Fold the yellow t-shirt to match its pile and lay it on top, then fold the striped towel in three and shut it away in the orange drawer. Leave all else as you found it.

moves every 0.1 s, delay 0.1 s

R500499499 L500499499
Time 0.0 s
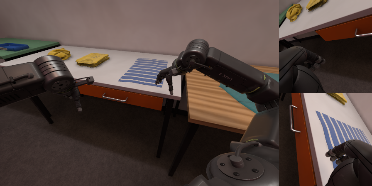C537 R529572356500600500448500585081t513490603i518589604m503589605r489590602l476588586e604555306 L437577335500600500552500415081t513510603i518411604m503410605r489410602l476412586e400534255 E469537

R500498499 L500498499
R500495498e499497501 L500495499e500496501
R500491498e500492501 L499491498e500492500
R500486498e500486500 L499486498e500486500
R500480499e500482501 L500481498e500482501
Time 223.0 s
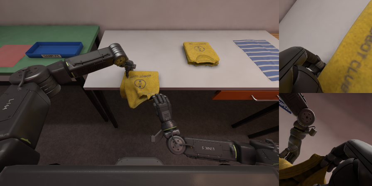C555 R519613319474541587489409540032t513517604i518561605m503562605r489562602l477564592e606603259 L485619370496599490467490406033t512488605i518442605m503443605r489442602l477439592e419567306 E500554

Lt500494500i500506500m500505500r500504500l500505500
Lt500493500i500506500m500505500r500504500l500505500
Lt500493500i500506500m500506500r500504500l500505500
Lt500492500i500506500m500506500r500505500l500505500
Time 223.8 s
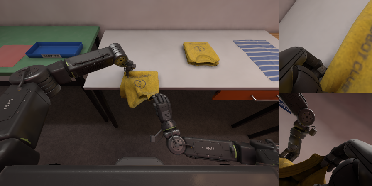C555 R519613319474541587489409540032t513517604i518561605m503562605r489562602l477564592e606603259 L485619370496599490467490406018t512486605i518455606m503455605r489453602l477451592e419567306 E500554

Li500506499m500505500r500505500l500506500
Lt501490499i499503499m500502499r500507500l500506500
Lt501479496i499508496m500504497
Lt502469492i498512494m501507496
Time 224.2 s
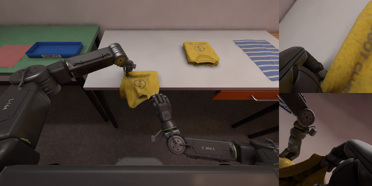C555 R519613319474541587489409540032t513517604i518561605m503562605r489562602l477564592e606603259 L485619370496599490467490406012t513485604i518460605m503460605r489460602l476458592e419567306 E500554

Lt503469490i498513493m501508496
Rt499494500i500507500 L500501499t503471490m501508497
Rt498485500i499509501 Li497514493
Ri499509500 Lt502472490
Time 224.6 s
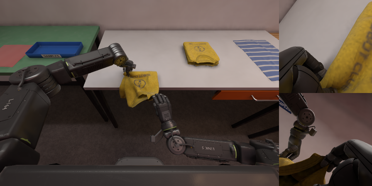C555 R519613319474541587489409540036t512515605i518565605m503562605r489562602l477564592e606603259 L485619370496599490467490406004t513477604i518461604m503461605r489461603l476460592e419567306 E500554

Rt498489500i500509500 Lt502471489
Rt499494500i501509500 Lm502508496
Ri501509499
Ri501509499 Lt503471489
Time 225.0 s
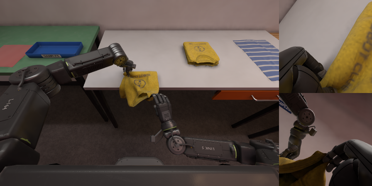C555 R519613319474541587489409540056t510501605i518576606m503562605r489562602l477564592e606603259 L485619370496599491467490406003t513477604i518461604m502461605r489461603l476460592e419567306 E500554

Ri501509498
Ri501509498
Ri500509498
Ri500509497
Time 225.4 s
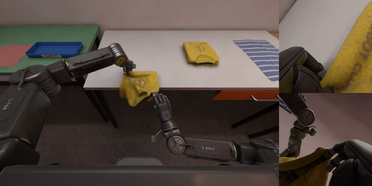C555 R519613319474541587489409540062t510500605i519587604m503562605r489562602l477564592e606603259 L485619370496599491467490406003t513477604i518461604m502461605r489461603l476460592e419567306 E500554

Ri500509497
Ri501508496
Ri501508496
Ri501508496
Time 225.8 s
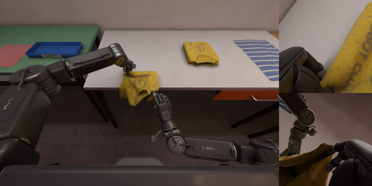C555 R519613319474541587489409540067t510500605i519598600m503562605r489562602l477564592e606603259 L485619370496599491467490406003t513477604i518461604m502461605r489461603l476460592e419567306 E500554

hold
Ri500505497
hold
hold
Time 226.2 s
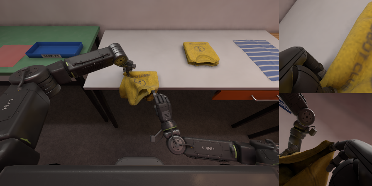C555 R519613319474541587489409540071t510500605i520605596m503562605r489562602l477564592e606603259 L485619370496599491467490406003t513477604i518461604m502461605r489461603l476460592e419567306 E500554

hold
hold
R501501494499499500500
R503503490498499499500
R504504486497499499500
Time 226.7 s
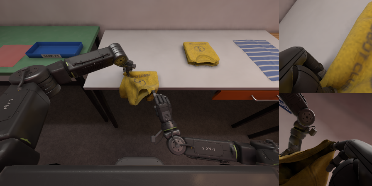C555 R519614317474542587488409540071t510500605i520606595m503562605r489562602l477564592e607602258 L485619370496599491467490406003t513477604i518461604m502461605r489461603l476460592e419567306 E500554

R504505486496499499500
R504504486496499499500
R504504486496499498500
R504504486496499498500
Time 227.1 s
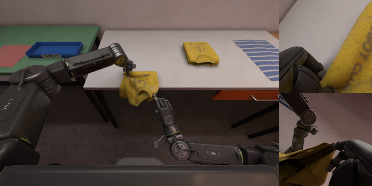C555 R521615312473547584486412545071t510500605i520606595m503562605r489562602l477564592e609601255 L485619370496599491467490406003t513477604i518461604m502461605r489461603l476460592e419567306 E500554

R504504487
R503503491498500499500
R501501495499500500500
hold
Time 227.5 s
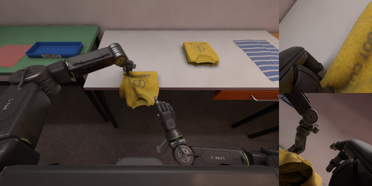C555 R522617309474550583485413547072t510500605i520607595m503562605r489562602l477564592e611600253 L485619370496599491467490406003t513477604i518461604m502461605r489461603l476460592e419567306 E500554

hold
hold
hold
hold
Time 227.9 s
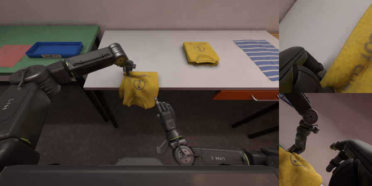C555 R522617309473550583485413547072t510500605i520607595m503562605r489562602l477564592e611600253 L485619370496599491467490406003t513477604i518461604m502461605r489461603l476460592e419567306 E500554

hold
R512494506497497499500t503499500i499496503m500506500r500507500l500503501
R524488513495493498500t503503500i498476511m500511500r500512500l500511500
R531484519493491497500i498472510
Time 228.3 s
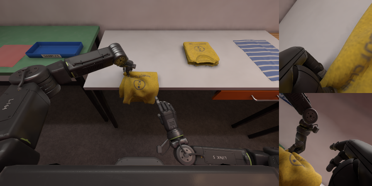C555 R525615311471552580482415549071t512500605i519600599m503567606r489568602l477568592e615594253 L485619370496599491467490406003t513477604i518461604m502461605r489461603l476460592e419567306 E500554

R529482521493490497500t501504500i499477506l500507499
R523482523493491497500t500501500i500488501
R516482525492491496500t500505500i500500501m500499499
R508480528490495495500t500501500i500498500m500501500
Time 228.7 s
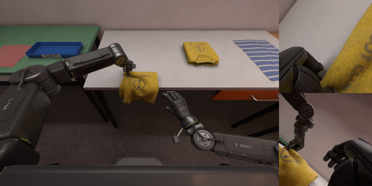C555 R534610319465561571473421554058t513504605i518577606m503572605r489574602l477575591e624578253 L485619370496599491467490406003t513477604i518461604m502461605r489461603l476460592e419567306 E500554

R501478531488499494500t500502500m501500500
R496476533487501494500t500509500i500493500m500498500
R493476536486502493500t500500499i500501500m500501500e493489533
R491476537486502493500t500501500i500499500m500501500e490487539
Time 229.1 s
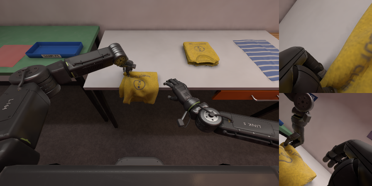C555 R534602331469573561467432566050t513510605i518573606m503571605r489574602l476575591e623573260 L485619370496599491467490406003t513477604i518461604m502461605r489461603l476460592e419567306 E500554

R490478538485502492500t500496500
R489482536485502492500
R489486534485502493500t500498500
R489492532485502493500
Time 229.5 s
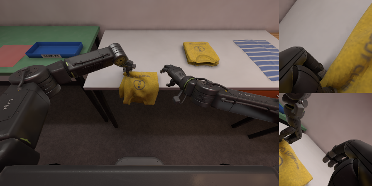C555 R530596344478586547463448577054t513506605i518573606m503573605r489574602l476575591e618568275 L485619370496599491467490406003t513477604i518461604m502461605r489461603l476460592e419567306 E500554

R488495530485503494500
R488498529485503494500
R488498528485504494500
R488498527485504493500e472484534
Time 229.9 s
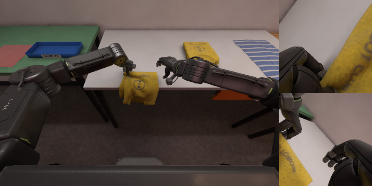C555 R527596354486594530463467587055t513506605i518573606m503573605r489574602l476575591e610564287 L485619370496599491467490406003t513477604i518461604m502461605r489461603l476460592e419567306 E500554

R488498525486504493500
R488498523486504493500
R489499521486504494500
R490503519485503494500
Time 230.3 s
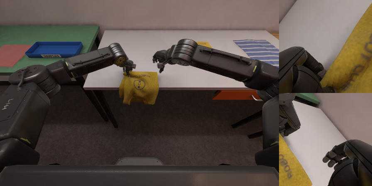C555 R523595362495599513465486593055t513506605i518573606m503573605r489574602l476575591e600559298 L485619370496599491467490406003t513477604i518461604m502461605r489461603l476460592e419567305 E500554

R491508517485503495500
R492514515485502495500
R493517512487502495500
R495513507491501496500
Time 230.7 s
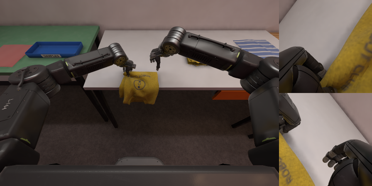C555 R520600367501600494467506594055t513506605i518573606m503573605r489574602l476575591e589558304 L485619370496599491467490406003t513477604i518461604m502461605r489461603l476460592e419567305 E500554

hold
hold
hold
hold
R500508500
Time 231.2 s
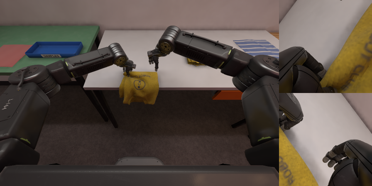C555 R520601368503599490468510594055t513506605i518573606m503573605r489574602l476575591e587558305 L485619370496599491467490406003t513477604i518461604m502461605r489461603l476460592e419567305 E500554

R500517499
R500523499
R500524498
R500524499
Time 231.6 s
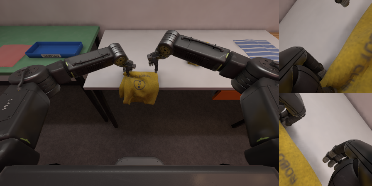C555 R520607368503599490468510594055t513506605i518573606m503573605r489574602l476575591e587561305 L485619370496599491467490406003t513477604i518461604m502461605r489461603l476460592e419567305 E500554

R500525498e499508499
R500524499e497508500
R500522498
R500516498
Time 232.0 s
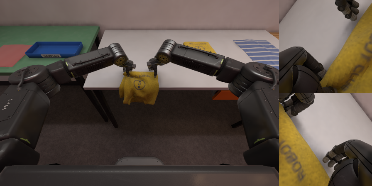C555 R520616368504599490468510594055t513506605i518573606m503573605r489574602l476575591e586565305 L485619370496599491467490406003t513477604i518461604m502461605r489461603l476460592e419567305 E500554

hold
hold
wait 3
Rt500504500i500497500m500496500r500496500l500494500
Rt500505500i500496500m500495500r500495500
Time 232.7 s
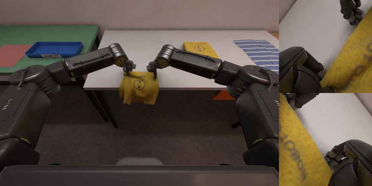C555 R520619367503599490468510594055t512505605i518573606m503573605r489574602l477575591e586566304 L485619370496599491467490406003t513477604i518461604m502461605r489461603l476460592e419567305 E500554

Rm500495500r500495500l500495500
R500501500t500505500i500496500m500495500r500495500l500495500
Rt500505500i500496500m500495500r500495500l500494500
Ri500496500m500495500r500495500l500494500
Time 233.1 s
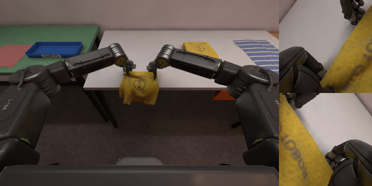C555 R520619368503599490468510594046t512509605i518569606m503566605r489567602l477567592e586566305 L485619370496599491467490406003t513477604i518461604m502461605r489461603l476460592e419567305 E500554

Rt500505500i500495500m500495500r500495500l500494500
Ri500495500m500495500r500495500l500494500
Rt500505500i500494500m500495500r500495500l500495500
Rt500505500i500494500m500495500r500494500l500495500
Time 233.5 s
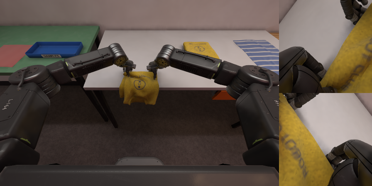C555 R520619368503599490468510594038t512511605i518563606m504560605r489561602l476559592e586566305 L485619370496599491467490406003t513477604i518461604m502461605r489461603l476460592e419567306 E500554

Rt500506500i500494500m500495500r500494500l500495500
R499501499i500494500m500495500r500494500l501495500
Rt500506500i500493500m500495500r500494500l501495500
Rt500507500i500493500m500495500r500494500l500495500
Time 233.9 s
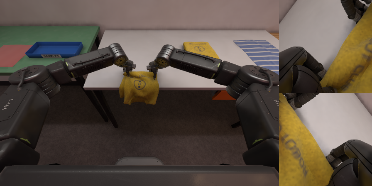C555 R520619368503599490468510594029t512513605i518556606m504554605r489554602l477553592e586566305 L485619370496599491467490406003t513477604i518461604m502461605r489461603l476460592e419567306 E500554

Rt501508500i500493500m500495500r500494500l500495500
Rt501509500i500493500m500495500r500494500l500495500
Rt501507499i500492499m500495499r500494500l500495500
R500502500t501504499i500492499m500494500r500494500l500495500
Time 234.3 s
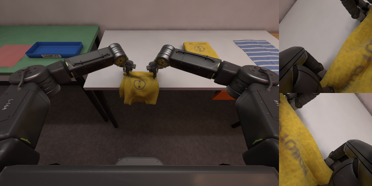C555 R520619368503599490468510594019t512517605i518548606m504548606r489547603l477547592e586566305 L485619370496599491467490406003t513477604i518461604m502461605r489461603l476460592e419567306 E500554

Ri500493498m500495500r500494499l500495500
Ri500494498m500495500r500494499l500495500
Rm500495500
Rt500506500i500498500
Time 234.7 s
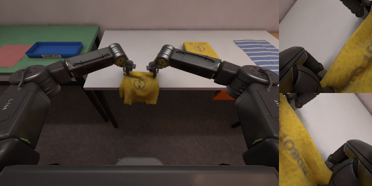C555 R520619368503599490468510594013t512516605i518541605m504542605r489540602l476541592e586566305 L485619370496599491467490406003t513477604i518461604m502461605r489461603l476460592e419567306 E500554

Rt501516498i499497499m500498499
Rt502526493i498491496m500496497
Rt503534488i498486493m501493495
Ri498486493
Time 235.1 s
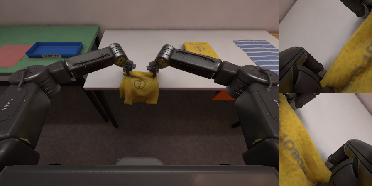C555 R520619368503599490468510594005t513523604i517540605m503540605r489539602l476540592e586566305 L485619370496599491467490406003t513477604i518461604m502461605r489461603l476460592e419567306 E500554

hold
hold
Rm498492496
hold
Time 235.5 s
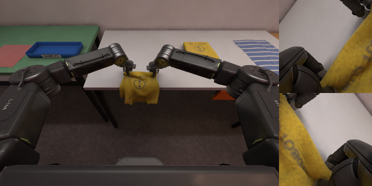C555 R520619368503599490468510594004t513524604i519540605m506541605r489539602l476540592e586566305 L485619370496599491467490406003t513477604i518461604m502461605r489461603l476460592e419567306 E500554

Rt502528489i497485493
Rm500491496
Rt503529489
Rt503530488i497484492m501490495
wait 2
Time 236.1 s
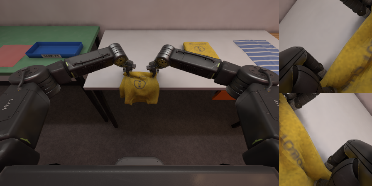C555 R520619368503599490468510594004t513524604i518540605m503540606r489539602l476540592e586566305 L485619370496599491467490406003t513477604i518461604m502461605r489461603l476460592e419567306 E500554

Rt503531488
hold
R500500500 L500500500
R501497503501501500500 L499497501501500499500
R501494507502501501500 L499493503502500499500
R501491509503500501500 L498490505503500499500
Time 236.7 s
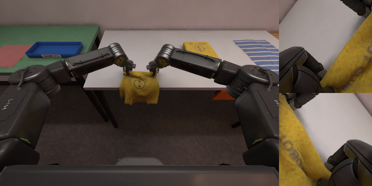C555 R520618369503600491469510595004t513524605i518540605m503540606r489539602l476540592e586566305 L485618370497600491467491406003t513477604i518461605m502461606r489461603l476460592e419567305 E500554

R501489510503500501500 L498489506503500499500
R501488510503500501500 L498488507503500499500
R501488511503500501500 L499489508503500499500
R501488512503500501500 L499488509
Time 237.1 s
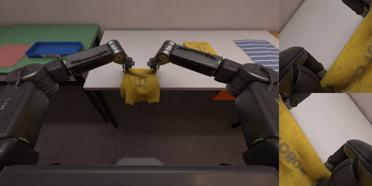C555 R520615373502600494468506595003t513524605i518540605m503540606r489539602l476540592e585564305 L484615373498600495467494406003t513476604i518461605m502461606r489461603l476460592e419566305 E500554

R500488513 L500488510502500499500
R500488514502500500500 L500488512502500499500
R500488514502500500500 L501488513
R500487515 L501487514502500500500
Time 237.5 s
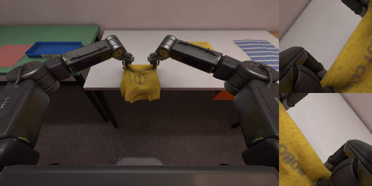C555 R520611378501600496468504595003t513524605i518541605m503540606r489539602l476540592e583563306 L485611377499600497467497406003t513476604i518461605m502461606r489461603l476460592e420564306 E500554

R501487515502500501500 L500487516502500500500
R501486516502500501500 L500487517502500499500
R500486517502500501500 L500486518502500499500
R500485518502500500500 L500485519
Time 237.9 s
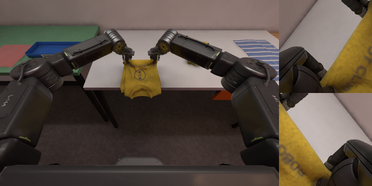C555 R520606384500600498468502595003t513524605i518541605m503540606r489539602l476540592e580561308 L485606384499600499467499406003t513476604i518461605m502461606r489461603l476460592e424562308 E500554

R500488515502500500500 L500487516502500500500
R500492509 L500492510
hold
hold
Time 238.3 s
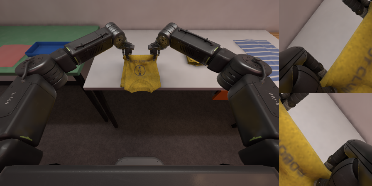C555 R520603388500600499468501595003t513525605i518541605m503540606r489539602l476540592e577560309 L485603388499600500467500406003t513476604i518461605m502461606r489461603l476460592e427561309 E500554

hold
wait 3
R500497499e498496501 L499498499e501495500
R500492499e498491501 L499493498e501491501
R500485498e498485501 L500485498e502485501
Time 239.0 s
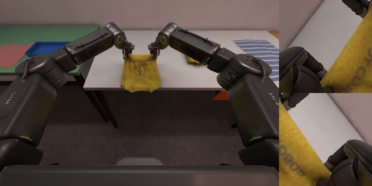C555 R520603388500600500468500595003t513525605i518541605m503540606r489539602l476540592e577559309 L485603388499600500467500406003t513476604i518461605m502461606r489461603l476460592e427559309 E500554

R500477498e498480501 L500476498e503480501
R500470498e498475501 L500470499e503475501
R500472499e498476501 L500472499e503475500
R500474499e498477501 L500474499e503476500
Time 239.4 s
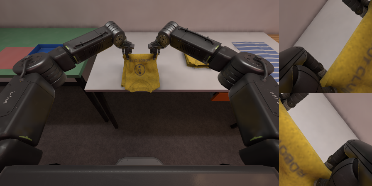C555 R520601388500600500468500595003t513525605i518541605m503540606r489539602l476540592e577557309 L485601388499600500467500406003t513476604i518461605m502461606r489461603l476460592e427558309 E500554

R500476499e498478501 L500476499e503477500
R500477499e498478500 L500477498e502479500
R500476498e498477500 L500476498e502478500
R500474498e498475500 L500474498e502476500
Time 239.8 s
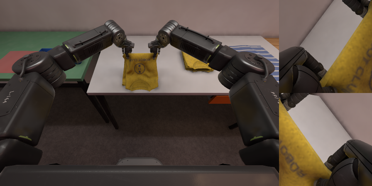C555 R520601388500600500468500595003t513525605i518541605m503540606r489539602l476540592e577557309 L485601388499600500467500406003t513476604i518461605m502461606r489461603l476460592e427558309 E500554

R500472498e498474501 L500472499e503473500
R500473499e498474501 L500473499e503473500
R500474499e498476501 L500474499e503475500
R500476499e498478501 L499476498e502478500
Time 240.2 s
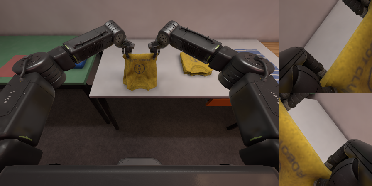C555 R520601388500600500468500595003t513525605i518541605m503540606r489539602l476540592e577557309 L485601388499600500467500406003t513476604i518461605m502461606r489461603l476460592e427558309 E500554

R500479498e498480500 L499480498e502481500
R500486498e498484500 L500486498e503484500
hold
hold
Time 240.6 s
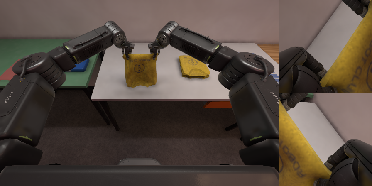C555 R520603388500600500468500595003t513525605i518541605m503540606r489539602l476540592e577559309 L485603388499600500467500406003t513476604i518461605m502461606r489461603l476460592e427560309 E500554

hold
hold
hold
hold
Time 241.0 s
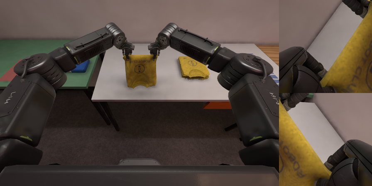C555 R520603388500600500468500595003t513525605i518541605m503540606r489539602l476540592e577559309 L485603388499600500467500406003t513476604i518461605m502461606r489461603l476460592e427560309 E500554

hold
R500489494504500501500 L499489494503500498500
R500480489507500502500 L499480489507500497500
R501473484509500503500 L498473483509500496500
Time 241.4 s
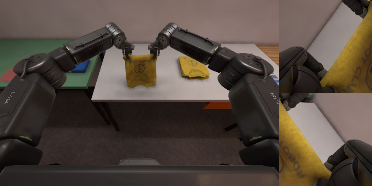C555 R520602387500600502468498595003t513525605i518541605m503540606r489539602l476540592e580558307 L485602387500600502467502406003t513476604i518461605m502461606r489461603l476460592e424559308 E500554

R500473481510500504500 L498473480509500496500
R500475480510500504500 L499475479509500496500
R500478479510500504500 L500478479509500497500
R501481478509500503500 L500481478509500497500
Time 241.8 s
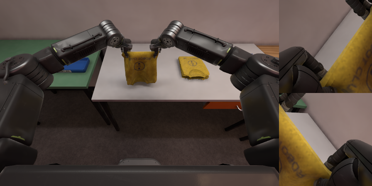C555 R520593382495599514469485594003t513525605i518541605m503540606r489539602l476540592e589557304 L485593382505599514467515407003t513476604i518460605m502461606r489461603l476460592e415558305 E500554

R501483476509500503500 L499484476509500496500
R500486474508500503500 L499486474509500496500
R500487472508500503500e518499489 L499488472508500497500e480500488
R500489471507500503500 L499489470507500497500
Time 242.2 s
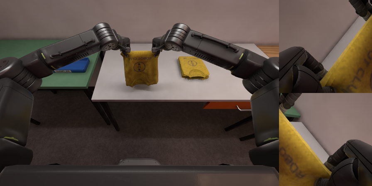C555 R520587374492596525470473592003t513525605i518541605m503540606r489539602l476540592e596557300 L485587374509596526468527409003t513476604i518460605m502461606r489461603l476460592e408559301 E500554

R500490469507500503500 L499490469507500497500
R500491467507500503500 L500491467507500497500
R499492465507500502500 L499492466507500497500
R500493463508500502500 L499494464507500498500
